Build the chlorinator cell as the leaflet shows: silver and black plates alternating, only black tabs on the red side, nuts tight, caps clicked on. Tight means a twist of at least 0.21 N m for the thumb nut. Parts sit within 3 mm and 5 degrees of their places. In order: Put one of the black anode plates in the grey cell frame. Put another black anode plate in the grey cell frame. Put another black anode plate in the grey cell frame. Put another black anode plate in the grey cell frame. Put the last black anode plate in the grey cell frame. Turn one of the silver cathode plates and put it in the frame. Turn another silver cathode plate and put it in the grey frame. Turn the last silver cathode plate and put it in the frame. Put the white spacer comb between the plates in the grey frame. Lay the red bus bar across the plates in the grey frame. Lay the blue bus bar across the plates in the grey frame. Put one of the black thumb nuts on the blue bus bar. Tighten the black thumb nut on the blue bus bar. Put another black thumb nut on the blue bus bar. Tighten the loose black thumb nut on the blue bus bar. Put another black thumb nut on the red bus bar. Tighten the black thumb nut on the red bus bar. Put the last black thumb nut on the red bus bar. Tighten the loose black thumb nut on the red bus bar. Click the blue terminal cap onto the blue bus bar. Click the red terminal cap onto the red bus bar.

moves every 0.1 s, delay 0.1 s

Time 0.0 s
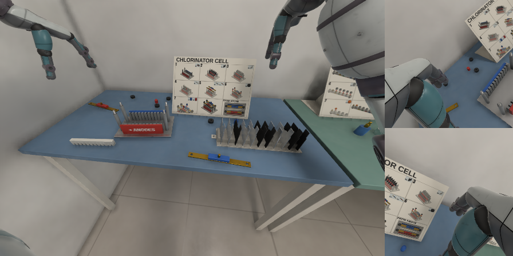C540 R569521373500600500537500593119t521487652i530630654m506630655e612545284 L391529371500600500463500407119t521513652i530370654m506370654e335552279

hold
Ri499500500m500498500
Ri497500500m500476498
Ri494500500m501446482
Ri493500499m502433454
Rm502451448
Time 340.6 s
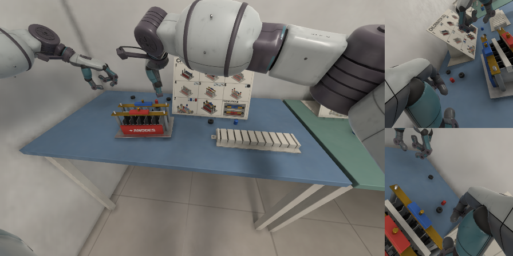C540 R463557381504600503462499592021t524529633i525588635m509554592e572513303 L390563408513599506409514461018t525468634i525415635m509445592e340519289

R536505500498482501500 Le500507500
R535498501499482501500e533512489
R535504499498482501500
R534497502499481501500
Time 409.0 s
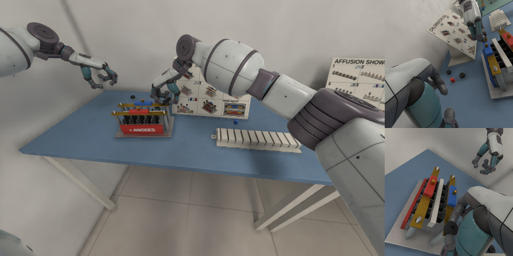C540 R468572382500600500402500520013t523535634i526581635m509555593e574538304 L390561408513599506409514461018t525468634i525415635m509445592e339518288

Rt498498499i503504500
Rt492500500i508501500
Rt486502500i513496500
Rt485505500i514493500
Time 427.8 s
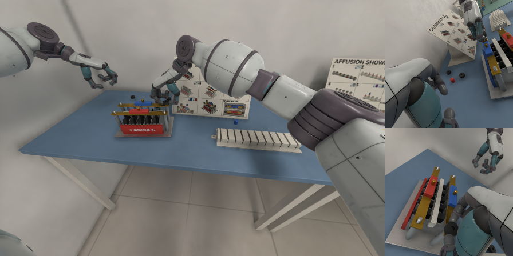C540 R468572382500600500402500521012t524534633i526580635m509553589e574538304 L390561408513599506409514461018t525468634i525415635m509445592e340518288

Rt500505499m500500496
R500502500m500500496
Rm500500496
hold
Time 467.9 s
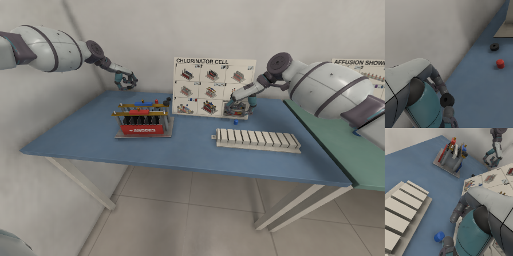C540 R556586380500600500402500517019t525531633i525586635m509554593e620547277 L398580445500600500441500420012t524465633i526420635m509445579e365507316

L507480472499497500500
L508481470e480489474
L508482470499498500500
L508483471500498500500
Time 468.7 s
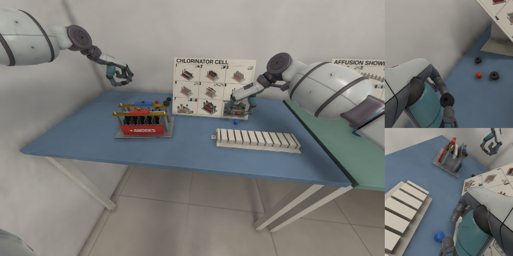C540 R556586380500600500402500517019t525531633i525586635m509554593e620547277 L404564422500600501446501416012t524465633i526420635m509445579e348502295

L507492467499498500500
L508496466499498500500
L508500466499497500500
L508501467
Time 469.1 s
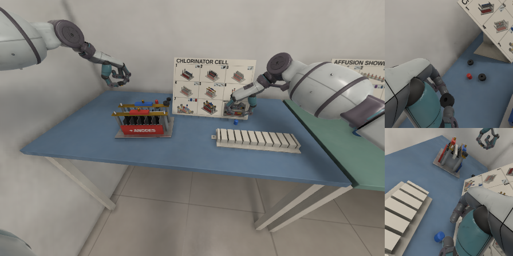C540 R556586381500600500402500517019t525531633i525586635m509554593e620547277 L407560408500600501449501414012t524465633i526420635m509445579e340509286

L509502467499498500500
L509503466499498500500
L509502466499498500500
L508503467499498500500
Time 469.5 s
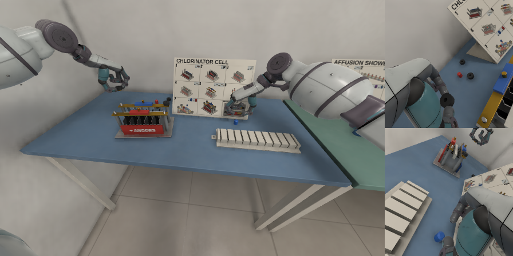C540 R556586381500600500402500517019t525531633i525586635m509554593e620547277 L411561395500600501452501412012t524465633i526421635m509445579e334532280

L507507469499498500500
L506512473499498500500
L503516483498499501500
L501517494
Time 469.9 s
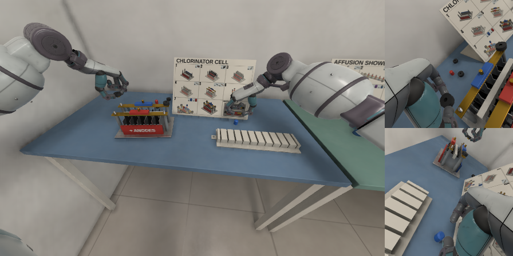C540 R556586381500600500402500517019t525531633i525586635m509554593e620547277 L414563382501600502455502411012t524465633i526421635m509445579e336556278

L500511500
L500505500
Lt501497499m500499499
hold
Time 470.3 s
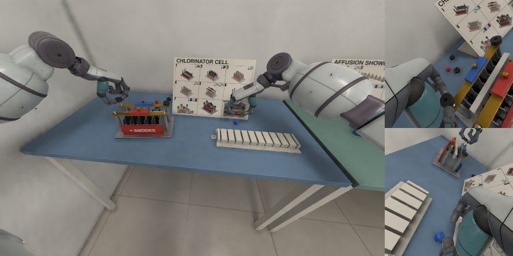C540 R556586380501600500402500517019t525531633i525586635m509554593e620547277 L414568380500600500455500411012t524465633i526421635m509445579e336559277

hold
hold
hold
L500502501
L501504502
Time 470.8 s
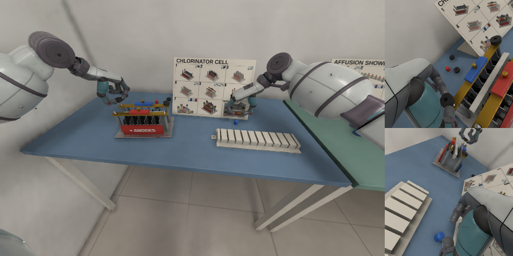C540 R556586380501600500402500517019t525531633i525586635m509554593e620547277 L414568380500600500455500411013t525465633i526421635m509444579e336559277

L501506502
L500505501
hold
L500501500
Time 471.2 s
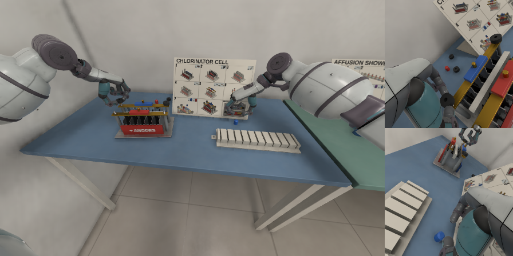C540 R556586380501600500402500517019t525531633i525586635m509554593e620547277 L414570381500600500455500411013t525465633i526421635m509444579e336560277

hold
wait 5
L500500499
hold
L499501499
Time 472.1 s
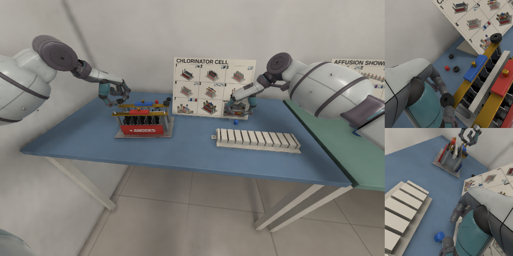C540 R556586381501600500402500517019t525531633i525586635m509554593e620547277 L414570381500600500455500411013t525465633i526421635m509444579e336560276

L499502500
L500503500
L500500500
hold
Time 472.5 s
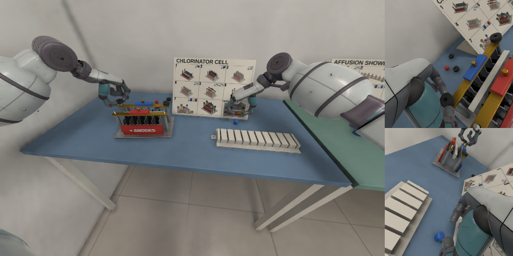C540 R556586381501600500402500517019t525531633i525586635m509554593e620547277 L414570381500600500455500411012t525465633i526421634m509444579e336561276

hold
hold
hold
hold
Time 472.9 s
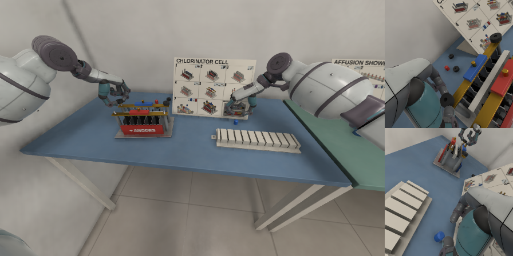C540 R556586380501600500402500517019t525531633i525586635m509554593e620547277 L414570381500600500455500411012t525465633i526420635m509444579e336560276

Li501505499
Lt501494498i501508497m500500501
L500501500t501493498
Lt501492498i502509497
L500502500i501508497m500500499
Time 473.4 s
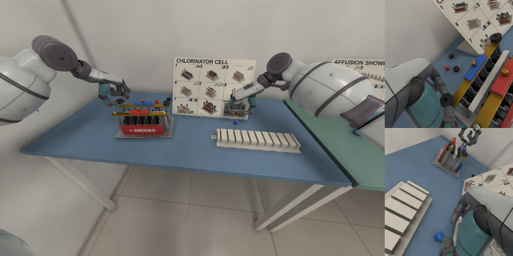C540 R556586381501600500402500517019t525531633i525586635m509554593e620547277 L414570381500600500455500411012t525465633i526421634m509444579e336560276

hold
hold
L500500500
L500499499
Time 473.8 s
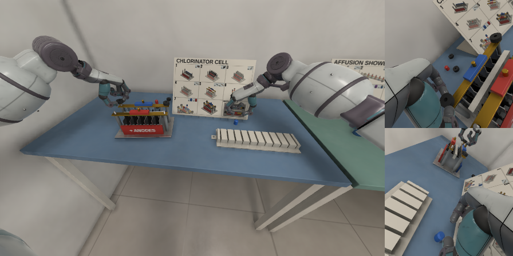C540 R556586381501600500402500517019t525531633i525586635m509554593e620547277 L414570381500600500455500411012t525465633i526421634m509444578e336560276

L500500499
L499499500
hold
L500500500
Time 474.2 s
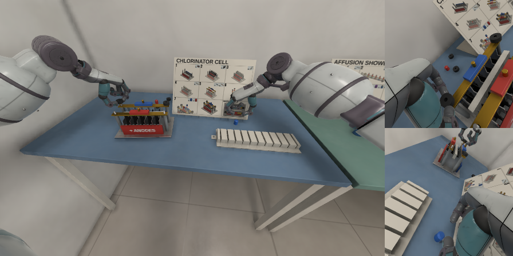C540 R556586380501600500402500517019t525531633i525586635m509554593e620547277 L414570381500600500455500411012t525465633i526421634m509444578e336560276

hold
L500502500
L500502500
L500502500
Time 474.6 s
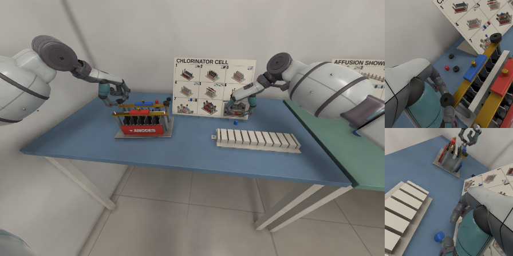C540 R556586381501600500402500517019t525531633i525586635m509554593e620547277 L414570381500600500455500411012t525465633i526421635m509444578e336560276

hold
L500501501
L500500502
hold
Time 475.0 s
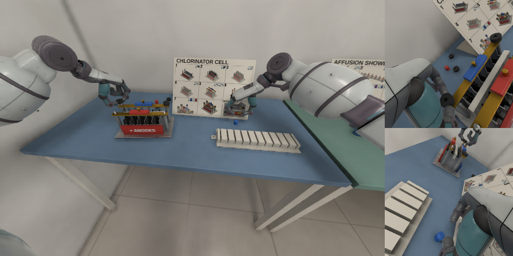C540 R556586381501600500402500517019t525531633i525586635m509554593e620547277 L414570381500600500455500411012t525465633i526421634m509444578e336560276

L501499501
hold
L501499500
L501501500
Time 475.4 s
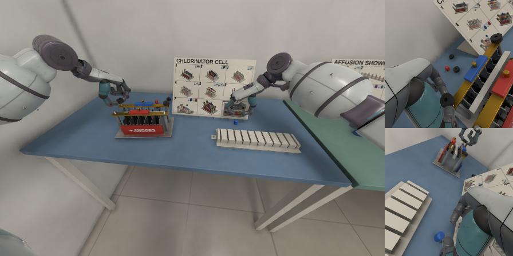C540 R556586381501600500402500517019t525531633i525586635m509554593e620547277 L414570381500600500455500411012t525465633i526421635m509444578e336559277

L501502500
L500503500
hold
hold
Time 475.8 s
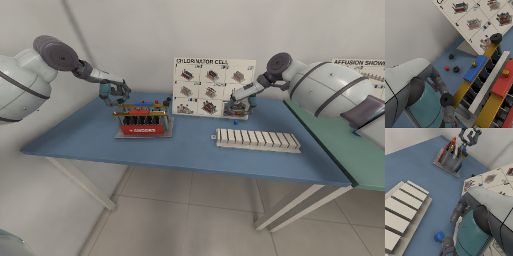C540 R556586381501600500402500517019t525531633i525586635m509554593e620547277 L415570381500600500455500411012t525465633i526421635m509444578e336559277

L499502499
L499501498
L500500498
hold
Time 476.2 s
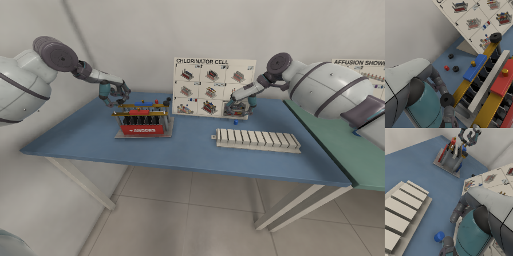C540 R556586380501600500402500517019t525531633i525586635m509554593e620547277 L414571381500600500455500411012t525465633i526421635m509444578e336560276

L500497499
hold
L499500500
hold
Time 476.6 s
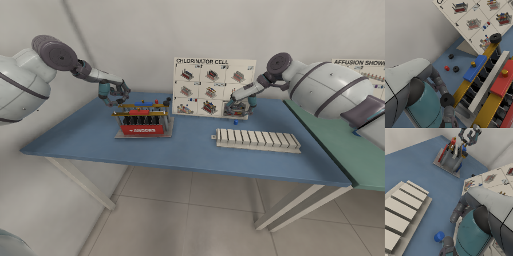C540 R556586381501600500402500517019t525531633i525586635m509554593e620547277 L414570381500600500455500411012t525465633i526421635m509444578e336560277

L500503501
hold
L500502499
L499501499
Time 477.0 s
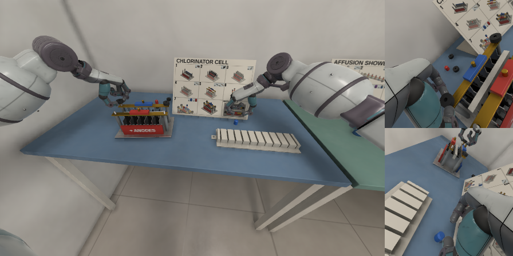C540 R556586381501600500402500517019t525531633i525586635m509554593e620547277 L414570381500600500455500411012t525465633i526421634m509444578e336560277

L498500500
L499500500
L499499500
L499499501
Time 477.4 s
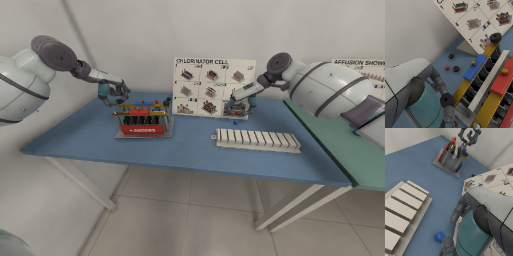C540 R556586381501600500402500517019t525531633i525586635m509554593e620547277 L414570380500600500455500411012t525465633i526421634m509444578e336561276

L499501501
L500502500
L500502499
L500502500
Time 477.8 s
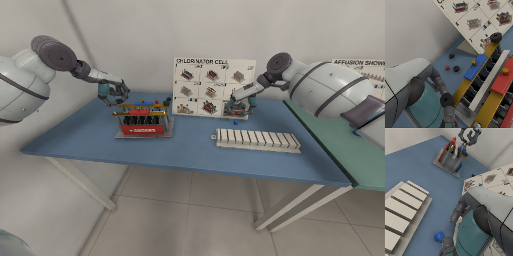C540 R556586381501600500402500517019t525531633i525586635m509554593e620547277 L414570381500600500455500411012t525465633i526421635m509444578e336561276

hold
L501500501
L500500502
L500500502
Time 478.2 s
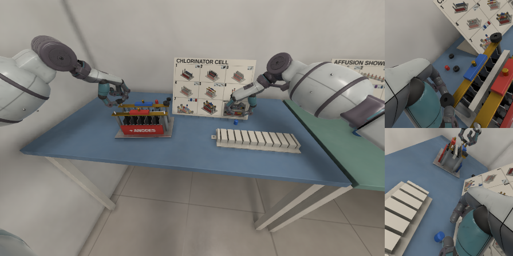C540 R556586381501600500402500517019t525531633i525586635m509554593e620547277 L414570381500600500455500411012t525465633i526421635m509444578e336561276

L500499502
L501499501
L501501500
hold
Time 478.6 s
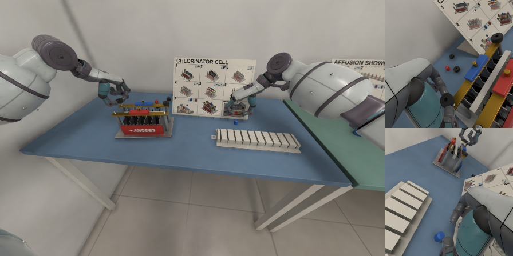C540 R556586380501600500402500517019t525531633i525586635m509554593e620547277 L414570381500600500455500411012t525465633i526421635m509444578e336559277

L500502500
L499502500
hold
L500502500
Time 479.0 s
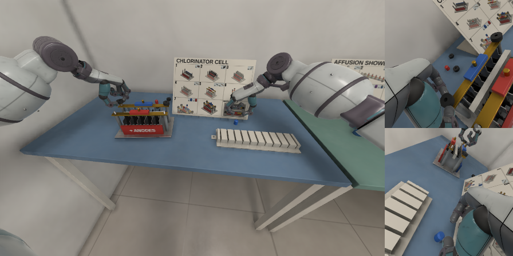C540 R556586381501600500402500517019t525531633i525586635m509554593e620547277 L414571381500600500455500411012t525465633i526421635m509444578e336560276

L500502500
L500502500
L500502500
L500502500
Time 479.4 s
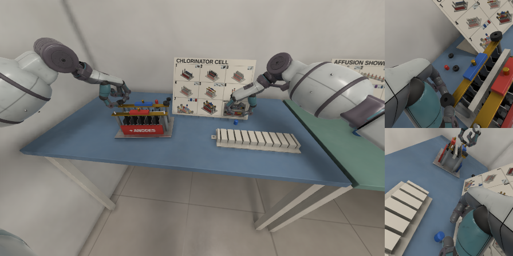C540 R556586381501600500402500517019t525531633i525586635m509554593e620547277 L414572381500600500455500411012t525465633i526421635m509444578e336561276

L500502500
L499502500
L500503500
L500503500
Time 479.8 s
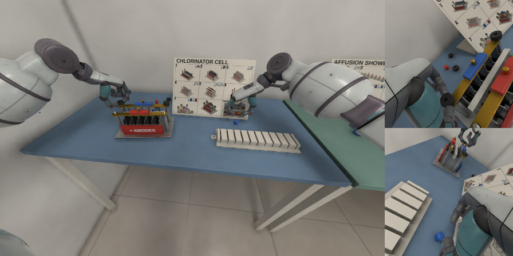C540 R556586381501600500402500517019t525531633i525586635m509554593e620547277 L414572381500600500455500411012t525465633i526421635m509444578e336561276

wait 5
L500500500
hold
hold
hold
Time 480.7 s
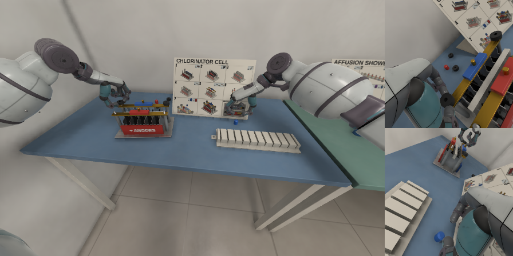C540 R556586380501600500402500517019t525531633i525586635m509554593e620547277 L414572381500600500455500411012t525465633i526421635m509444578e336561276

hold
Lt500497499i500503499m500500501
Lt500501500i500497500m500500502
Lt500503500i500495500m500500503
Lm500500504
hold
Lm500500503
